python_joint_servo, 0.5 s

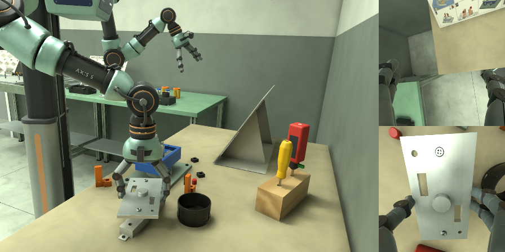R joints -28 46 95 44 -65 8, 270 -472 70, 0 0 -100, 100 -7 0, 82, tips 0 -50 146, 12 49 147, -12 49 147. L joints 1 10 134 10 -106 53, 463 259 340, 47 0 -88, -62 -71 -33, 126, tips 0 75 145, 12 -74 147, -12 -74 147. Torso joints 937. Base. Camera 298 -1071 418, 12 95 -28, 99 -12 5
right.servo_j([-0.495, 0.804, 1.658, 0.770, -1.139, 0.144])
right.gripper.move(0.082)
right.move_thumb(0.000, -0.050, 0.146)
right.move_index(0.012, 0.049, 0.147)
right.move_middle(-0.012, 0.049, 0.147)
left.servo_j([0.012, 0.182, 2.331, 0.169, -1.842, 0.921])
left.gripper.move(0.126)
left.move_thumb(0.000, 0.075, 0.145)
left.move_index(0.012, -0.074, 0.147)
left.move_middle(-0.012, -0.074, 0.147)
torso.move(0.937)
base.move(0.000, 0.000, 0.000)

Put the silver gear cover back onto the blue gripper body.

right.servo_j([-0.520, 0.759, 2.108, 0.640, -1.469, 0.656])
right.gripper.move(0.067)
right.move_thumb(0.000, -0.016, 0.140)
right.move_index(0.012, 0.020, 0.144)
right.move_middle(-0.012, 0.021, 0.144)
left.servo_j([0.012, 0.186, 2.330, 0.173, -1.841, 0.924])
